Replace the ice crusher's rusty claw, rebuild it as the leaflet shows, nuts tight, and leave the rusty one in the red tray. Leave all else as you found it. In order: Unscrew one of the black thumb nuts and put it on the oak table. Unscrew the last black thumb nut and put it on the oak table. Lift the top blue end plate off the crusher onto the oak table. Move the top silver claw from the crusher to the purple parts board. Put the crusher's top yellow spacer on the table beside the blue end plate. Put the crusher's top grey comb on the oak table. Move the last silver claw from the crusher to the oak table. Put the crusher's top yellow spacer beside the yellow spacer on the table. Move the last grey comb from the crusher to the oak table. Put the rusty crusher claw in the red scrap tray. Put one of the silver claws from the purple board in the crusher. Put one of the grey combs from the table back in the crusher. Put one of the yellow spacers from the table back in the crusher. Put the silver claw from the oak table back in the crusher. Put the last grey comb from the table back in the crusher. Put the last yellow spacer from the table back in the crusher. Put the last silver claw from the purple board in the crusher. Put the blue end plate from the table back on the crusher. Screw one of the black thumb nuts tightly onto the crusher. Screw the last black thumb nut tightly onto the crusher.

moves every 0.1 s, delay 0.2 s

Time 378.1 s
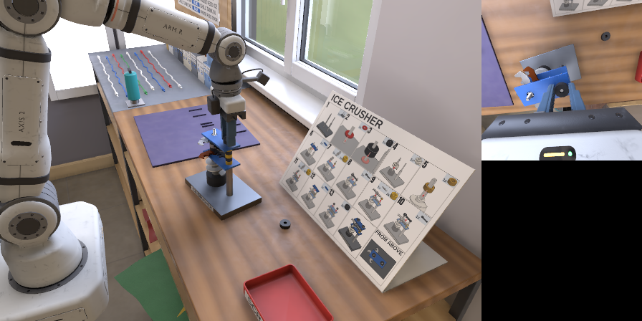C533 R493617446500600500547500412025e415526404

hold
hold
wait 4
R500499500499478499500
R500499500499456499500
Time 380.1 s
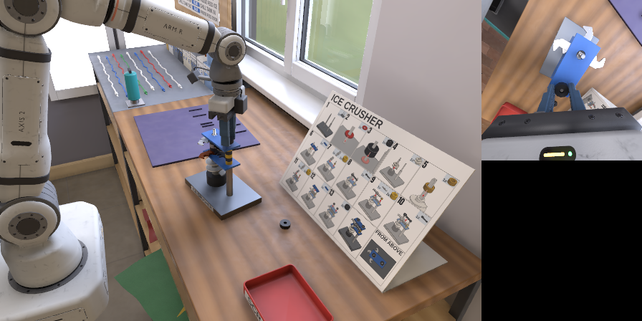C533 R492616446499600500527500596025e415526404

hold
hold
hold
hold
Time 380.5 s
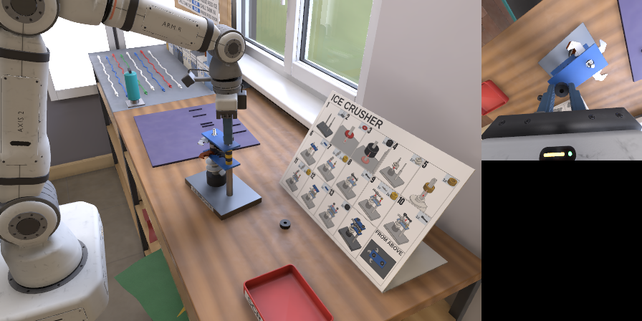C533 R492615446500600500500500600025e414526404

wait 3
R500493499
R501486499
R507483497500503500500
R515486494500506500500
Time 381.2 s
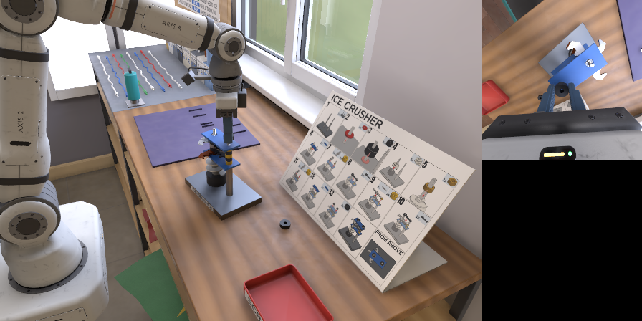C533 R493613446500600500500500600025e414526404

R527499489500508500500
R536513486500509500500
R538528486500510500500
R534539487500510500500
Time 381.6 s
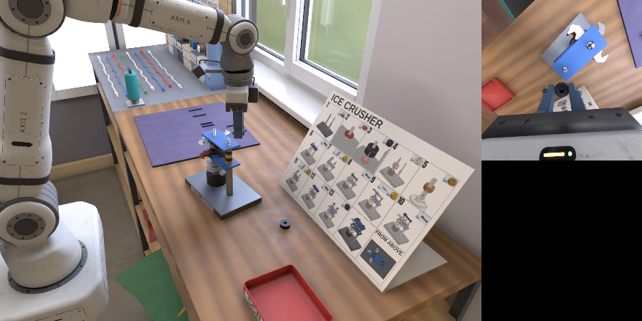C533 R501610442500600500509500600025e417527404

R527546489500510499500
R522549491499510499500
R519551493499510499500
R518551494500510499500
